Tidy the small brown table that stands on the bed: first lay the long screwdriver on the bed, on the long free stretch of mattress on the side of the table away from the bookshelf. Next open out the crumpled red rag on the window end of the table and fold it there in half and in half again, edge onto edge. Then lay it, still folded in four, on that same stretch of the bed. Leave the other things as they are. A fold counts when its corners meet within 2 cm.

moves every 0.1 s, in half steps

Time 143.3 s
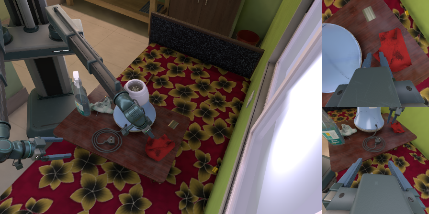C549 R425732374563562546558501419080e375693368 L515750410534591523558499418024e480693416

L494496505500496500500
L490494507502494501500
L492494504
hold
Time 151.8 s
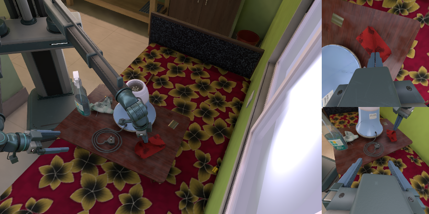C549 R425720374563562546558500419080e375680368 L509742395519598511499511401002e483680409

R499526502e500530500 L497526500e500530500
R499520502e498526499 L497520500e500526500
L499506502
hold
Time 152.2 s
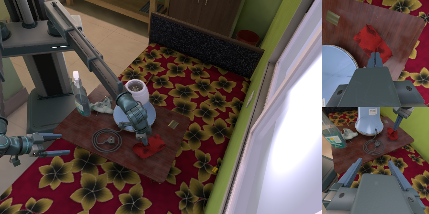C549 R425725374563562546558501419080e375685368 L509747395519598511499511401002e483685409

hold
hold
L496498485496516502500
L495498471492530504500
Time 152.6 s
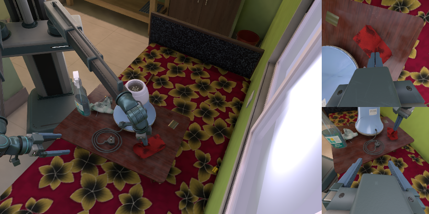C549 R425725374563562546558501419080e375685368 L509747393519598509494510401002e484685409

L493498467489534504500
L493498467488534503500
L494496468489534502500
L495494471489530502500
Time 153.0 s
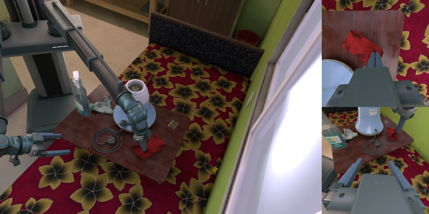C549 R425725374563562546558501419080e375685368 L508747386517599497469502405002e484685409

L496494482494520501500
hold
hold
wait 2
R497496500 L497496500
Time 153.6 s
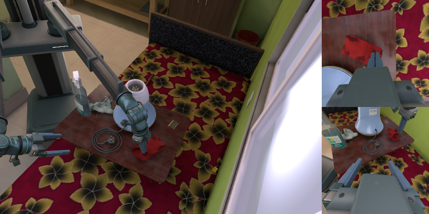C549 R425725374563562546558501419080e375685368 L508747384516598493461500408002e484685409

R497504500e498510499 L497504500e501510498
R499518502e500524500 L500518500e501524498
R499526502e500532500 L500526500e503532500
R499520502e500526500 L499520502e502526501
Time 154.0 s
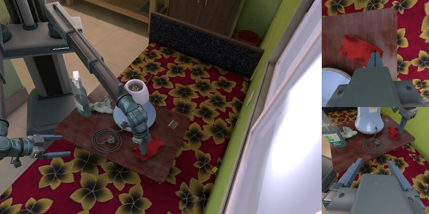C549 R425729374563562546558501419080e375689368 L508752383516598493461500408002e484689409

R499506502e500512500 Le500512500
hold
hold
hold
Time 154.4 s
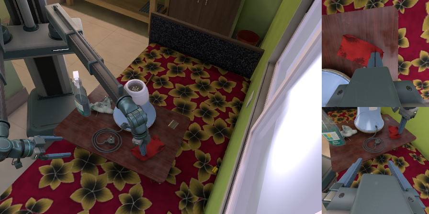C549 R425730374563562546558501419080e375691368 L508753384516598493461500408002e484691409

L497494490497506498500
L497492480495512496500
L495492476494516495500
L497492478494516495500
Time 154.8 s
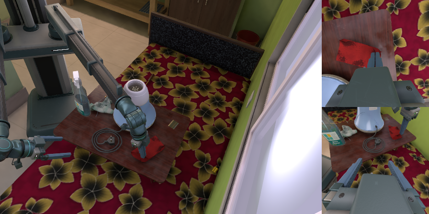C549 R425730374563562546558501419080e375691368 L508752379518598488453498412002e483691408

L497492488
L498494496
hold
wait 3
R497498500 L499498502
